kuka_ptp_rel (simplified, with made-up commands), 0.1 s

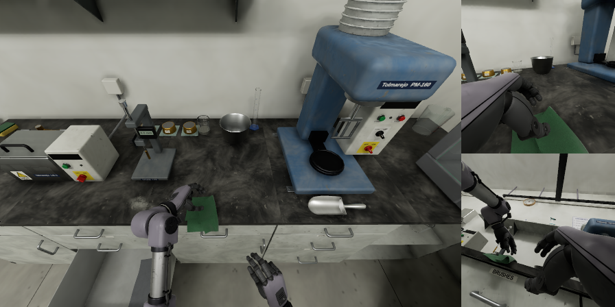R joints -22 3 98 146 -48 -131, 395 -70 800, 79 57 -22, 26 0 96, 55, tips 15 12 124, 24 81 125, 5 82 125, -11 40 66, -27 38 59. L joints 15 -8 105 22 -66 10, 599 115 878, 23 -58 -78, -96 -4 -26, 46, tips 14 -16 124, 23 -77 125, 5 -77 125, -11 -40 66, -27 -38 60. Torso joints 390. Base. Head 0 46. Camera 241 0 1505, 70 0 -72, 0 -100 0

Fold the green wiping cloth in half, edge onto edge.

R: PTP_REL {A1 -0.11, A2 0.04, A3 0.05, A4 0.05, A5 -0.02, A6 -0.03}
R: GRIP(54.8)
L: PTP_REL {A1 -3.12, A2 1.05, A3 2.78, A4 3.31, A5 2.79, A6 -2.48}
L: GRIP(46.1)
